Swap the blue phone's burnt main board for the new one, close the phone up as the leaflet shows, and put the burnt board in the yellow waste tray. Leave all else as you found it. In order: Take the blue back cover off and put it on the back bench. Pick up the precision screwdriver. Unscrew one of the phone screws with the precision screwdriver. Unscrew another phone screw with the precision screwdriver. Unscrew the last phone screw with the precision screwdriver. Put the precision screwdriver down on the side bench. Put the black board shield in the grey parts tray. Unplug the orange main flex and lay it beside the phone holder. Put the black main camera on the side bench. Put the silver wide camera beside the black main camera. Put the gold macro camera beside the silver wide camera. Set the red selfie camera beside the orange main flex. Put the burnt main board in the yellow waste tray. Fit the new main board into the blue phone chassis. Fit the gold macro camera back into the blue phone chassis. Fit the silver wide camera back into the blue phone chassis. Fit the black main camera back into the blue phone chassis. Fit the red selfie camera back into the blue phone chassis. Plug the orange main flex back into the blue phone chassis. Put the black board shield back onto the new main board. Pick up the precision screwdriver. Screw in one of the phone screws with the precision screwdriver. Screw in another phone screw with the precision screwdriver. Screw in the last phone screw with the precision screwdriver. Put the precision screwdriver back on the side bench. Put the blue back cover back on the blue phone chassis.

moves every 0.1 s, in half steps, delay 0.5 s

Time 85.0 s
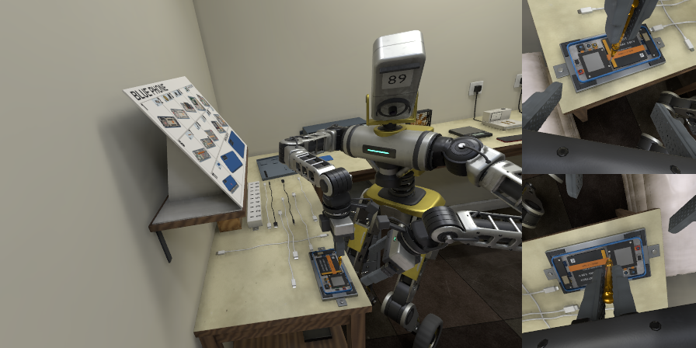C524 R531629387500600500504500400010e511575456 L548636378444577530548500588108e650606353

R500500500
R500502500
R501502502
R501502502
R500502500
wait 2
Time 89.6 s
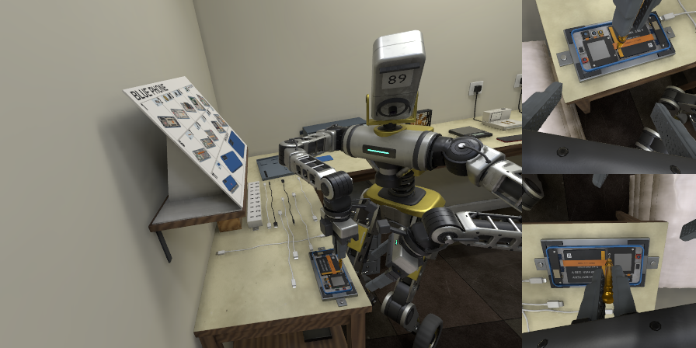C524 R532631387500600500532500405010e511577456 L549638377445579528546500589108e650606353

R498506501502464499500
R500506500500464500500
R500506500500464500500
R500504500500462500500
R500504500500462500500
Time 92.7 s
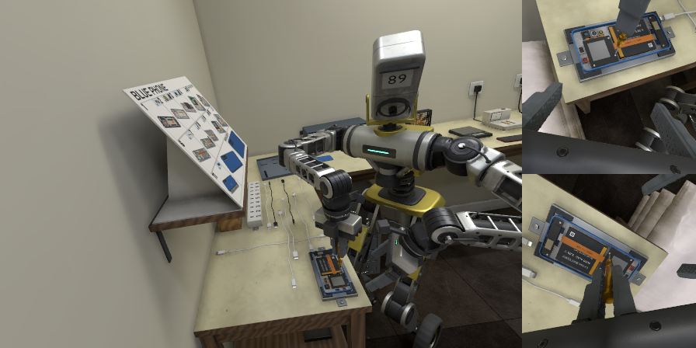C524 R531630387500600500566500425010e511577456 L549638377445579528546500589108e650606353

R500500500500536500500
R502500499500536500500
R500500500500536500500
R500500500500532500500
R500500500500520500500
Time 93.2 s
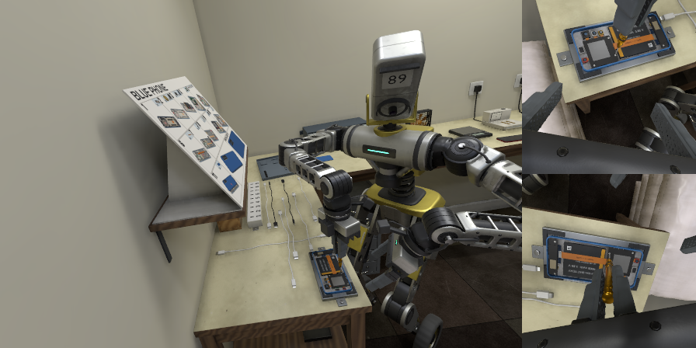C524 R531630387500600500537500407010e511577456 L549638377445579528546500589108e650606353

hold
hold
hold
hold
hold
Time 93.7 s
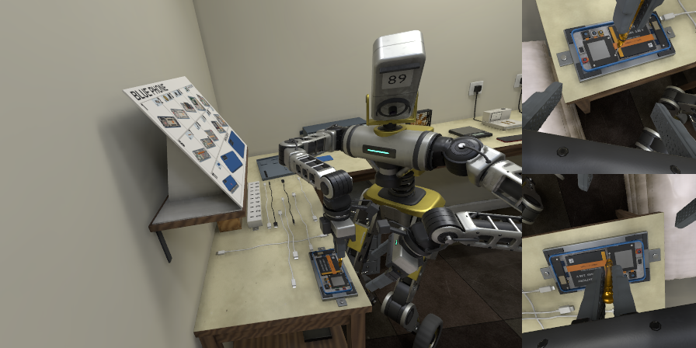C524 R532630387500600500505500400010e511577456 L549638377445579528546500589108e650606353

hold
hold
R500498500
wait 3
R500498500
hold
hold
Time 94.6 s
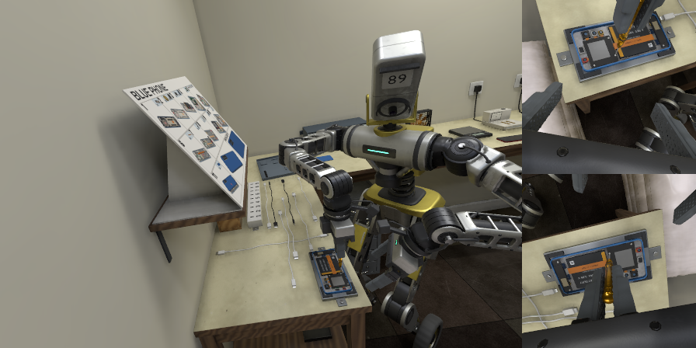C524 R532630387500600500504500400010e511576456 L549638377445579528546500589108e650606353

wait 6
R500502500
hold
R500504500
R500504500
R500504500
R500504500
R500504500
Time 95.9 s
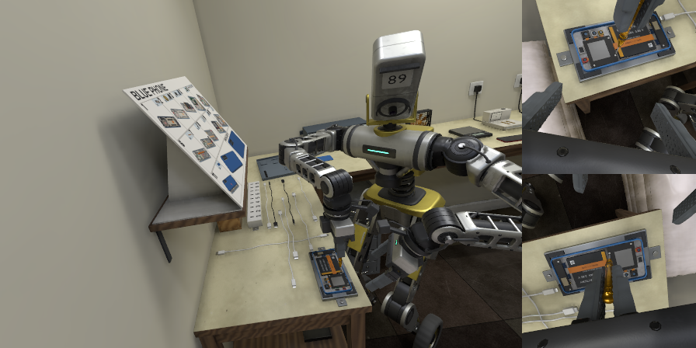C524 R532630387500600500504500400010e511576456 L549638377445579528546500589108e650606353

R500504500
R500500500
hold
hold
hold
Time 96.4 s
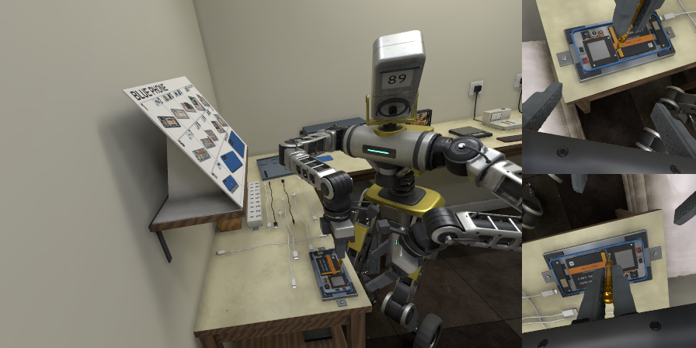C524 R532631387500600500504500400010e511577456 L549638377445579528546500589108e650606353

hold
hold
R500502500
R500504500
R500506500
hold
hold
hold
R502504499
hold
R500506500
hold
R498504501
hold
hold
hold
R497506499
hold
R500504500
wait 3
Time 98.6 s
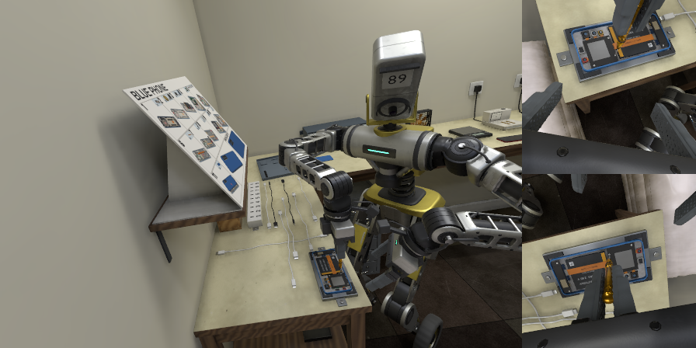C524 R532631387500600500504500400010e511577456 L549638377445579528546500589108e650606353

R500506500
hold
R502504499
hold
R500506500
hold
R500504500
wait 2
R499504503
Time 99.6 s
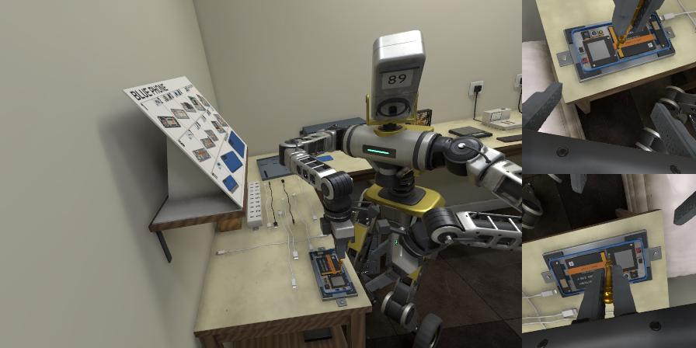C524 R532631387500600500504500400010e511577456 L549638377445579528546500589108e650606353

hold
hold
R500506500
hold
hold
R500504500
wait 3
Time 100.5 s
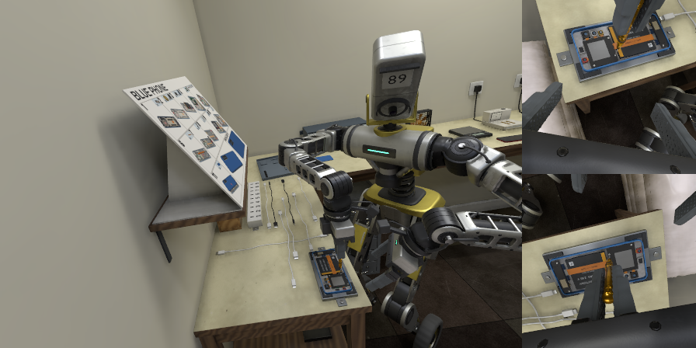C524 R532631387500600500504500400010e511577456 L549638377445579528546500589108e650606353

R500506500
hold
hold
R500500500
R500498500
R497496499501500497500
R499494498
R500496500
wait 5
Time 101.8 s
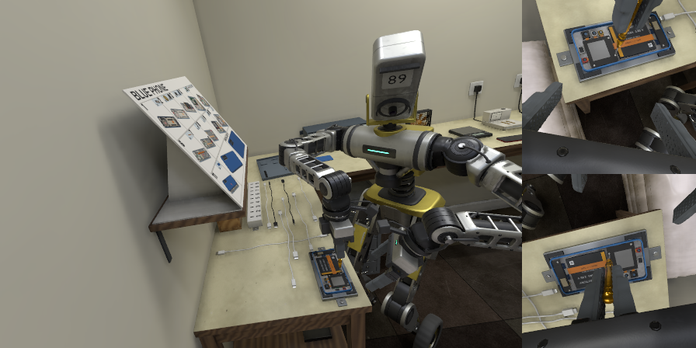C524 R532630387501600500504500400010e511577456 L549638377445579528546500589108e650606353

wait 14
R500498500
R500496500
R500496500
R500496500
R498496501
hold
hold
hold
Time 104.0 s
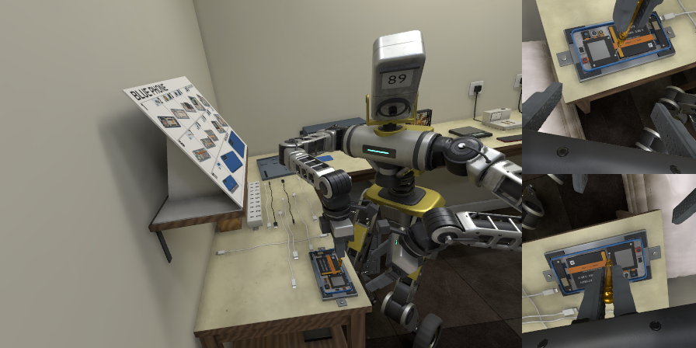C524 R531629387501600500504500400010e511576456 L549638377445579528546500589108e650606353

R499500498502520499500
R499500498502554499500
R502500499500574500500
R500500500500582500500
R500500500500584500500
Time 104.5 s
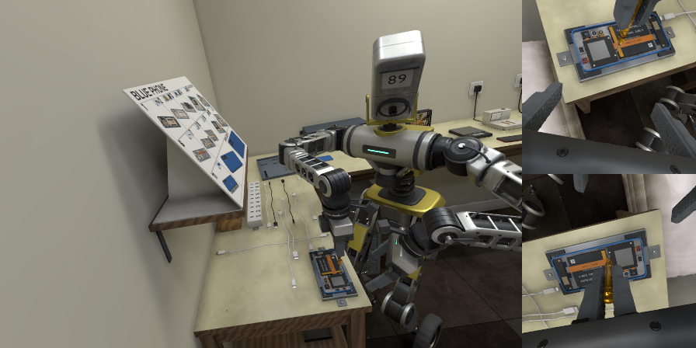C524 R531629387501600500504500400010e511576456 L549638377445579528546500589108e650606353

R500500500500582500500
R501500502500582500500
R500500500500584500500
R500500500500584500500
R500500500500582500500
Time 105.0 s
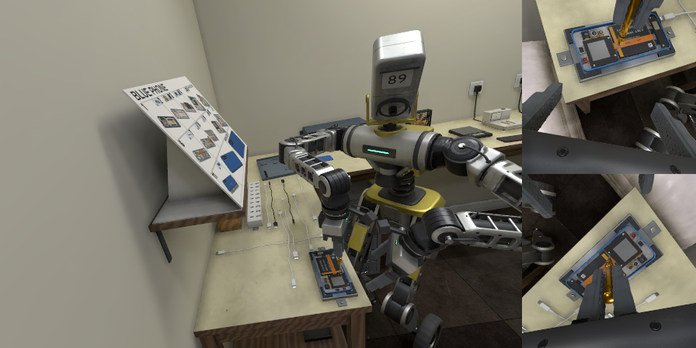C524 R531629386502600500441501420010e511575456 L549638377445579528546500589108e650606353

R500500500500582500500
R499500498502584499500
R500500500502584499500
R500500500501582502500
R500500500501582502500
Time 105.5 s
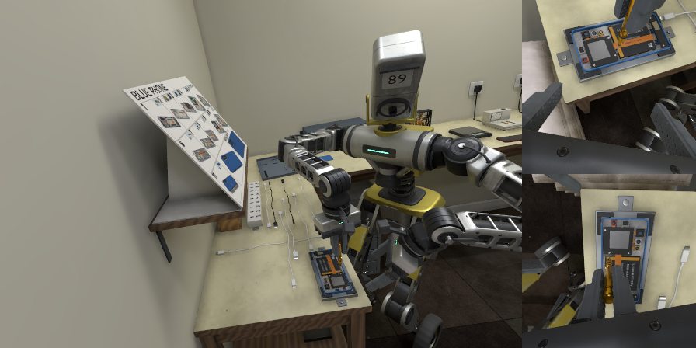C524 R531629387501600499401501486010e511574457 L549638377445579528546500589108e650606353

R502500499500584500500
R500500500500584500500
R500500500500582500500
R500500500500582500500e506484499
R501500502500584500500
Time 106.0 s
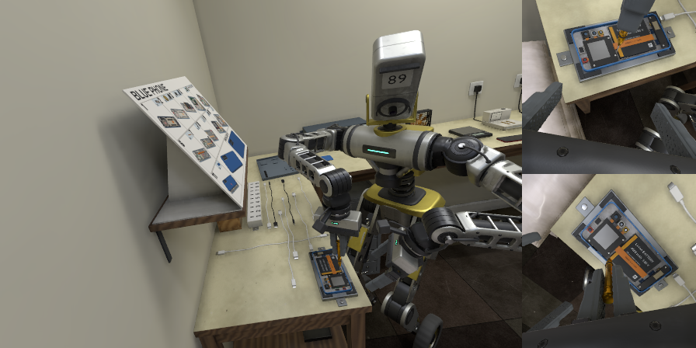C524 R531629387500600499421500562010e512572457 L549638377445579528546500589108e650606353

R500498500500564500500
R500498500500530500500
hold
hold
hold
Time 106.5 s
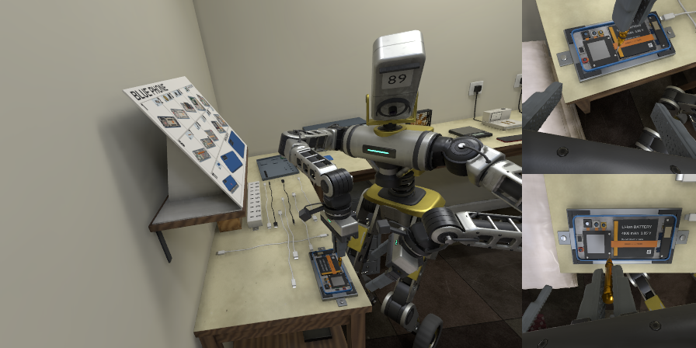C524 R531629387499600499490501599010e513568457 L549638377445579528546500589108e650606353

hold
hold
hold
hold
R498500501
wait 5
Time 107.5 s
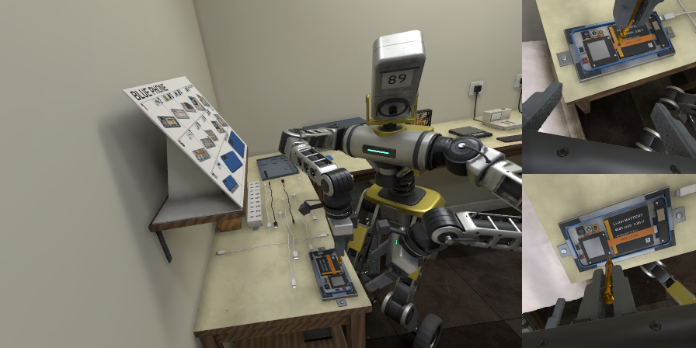C524 R531629387499600499503501600010e513568457 L549638377445579528546500589108e650606353

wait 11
R500502500
R500504500
R500506500
R502506499
R502506499
R500506500
R498506501
R498504501
R500506500
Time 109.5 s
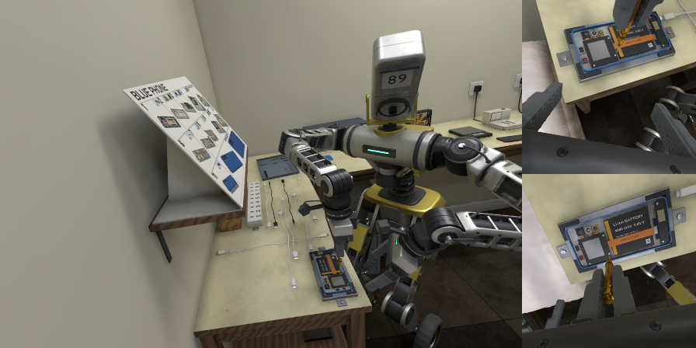C524 R531630387499600499503501600010e513568456 L549638377445579528546500589108e650606353

hold
hold
hold
R500500500
hold
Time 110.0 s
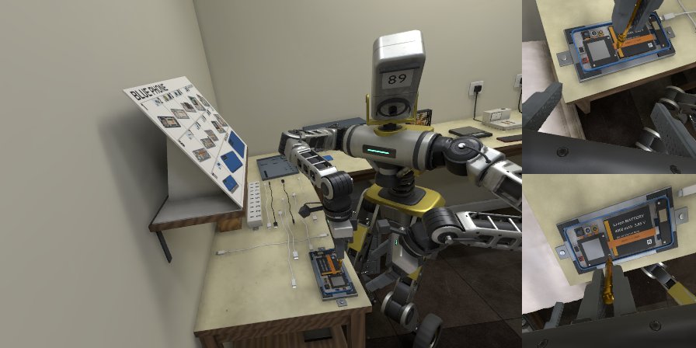C524 R531631387499600499503501600010e513569456 L549638377445579528546500589108e650606353

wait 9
R500502500
R500504500
R500506500
R500506500500496500500
R500506500500490500500
R500506500500486500500
R500504500500484500500
R500504500500484500500
R500504500500484500500
R500506500500484500500
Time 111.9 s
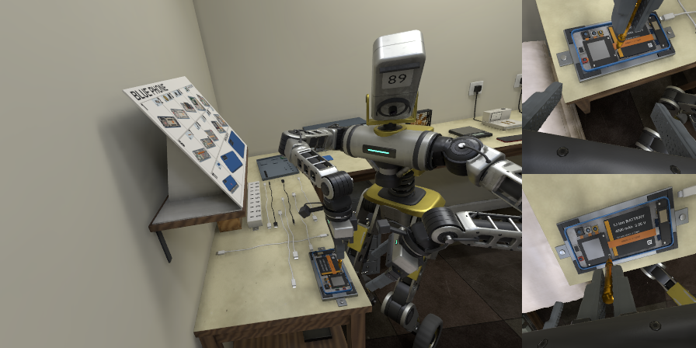C524 R531631387499600499499501600010e513569456 L549638377445579528546500589108e650606353

R500506500500484500500
R500504500500484500500
R500504500500484500500
R500506500500482500500
R499504498502482499500
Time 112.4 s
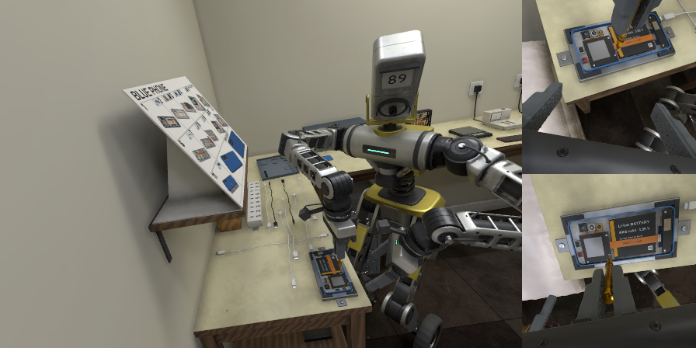C524 R531631387499600499485501599010e513569456 L549638377445579528546500589108e650606353

R499504498502484499500
R500506500500484500500
R501504502498484501500
R500504500500484500500
R500504500500484500500
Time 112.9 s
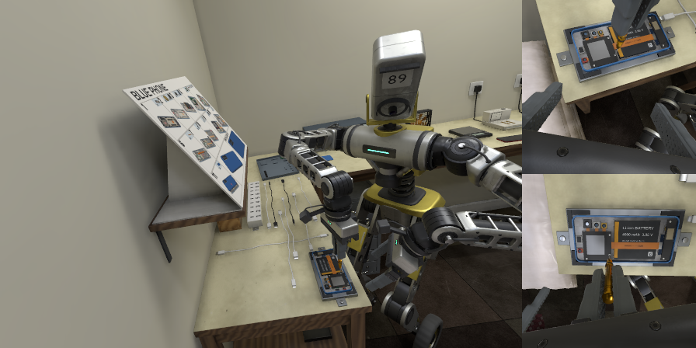C524 R531631387499600499469501595010e513570456 L549638377445579528546500589108e650606353

R500506500500484500500
R500504500500484500500
R500504500500484500500
R500504500500484500500
R500504500500484500500
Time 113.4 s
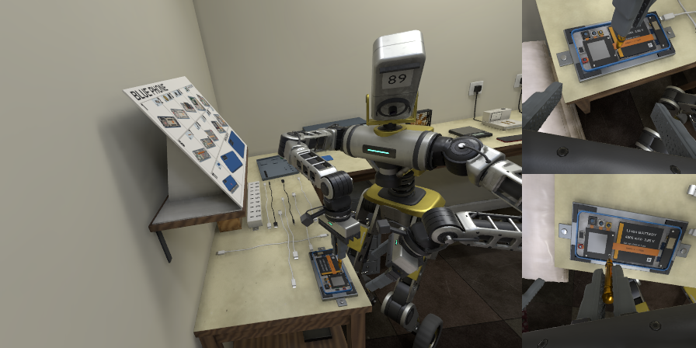C524 R531631387499600499455501590010e512570457 L549638377445579528546500589108e650606353

R500506500502484499500
R500504500502484499500
R500504500500484500500
R500506500500484500500
R500506500500484500500
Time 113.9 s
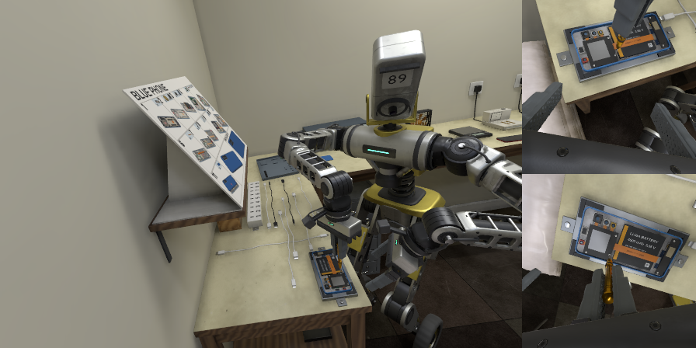C524 R531631387499600498442501582010e512571457 L549638377445579528546500589108e650606353

R500504500500484500500
R500504500500484500500
R500506500500484500500
R500506500500484500500
R500506500500484500500
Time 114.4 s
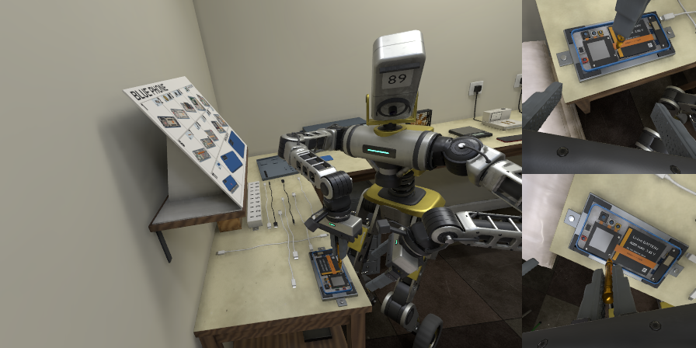C524 R531631387500600498430501571010e512571457 L549638377445579528546500589108e650606353

R500504500500482500500
R501504502500482500500
R501504502500484500500
R499506498502484499500
R499504498502484499500
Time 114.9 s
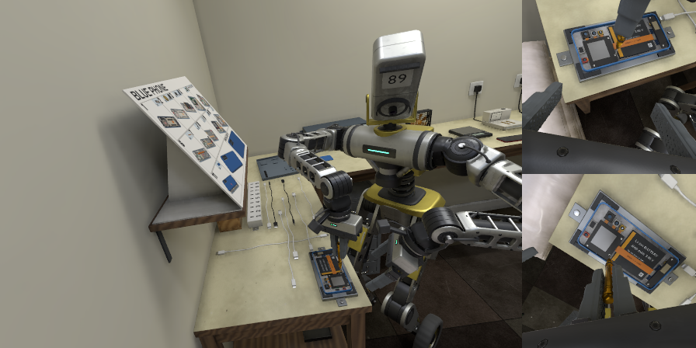C524 R531631387500600498421501561010e512572457 L549638377445579528546500589108e650606353

R500504500500484500500
R500504500500484500500
R500506500500484500500
R500504500500484500500
R500504500500484500500
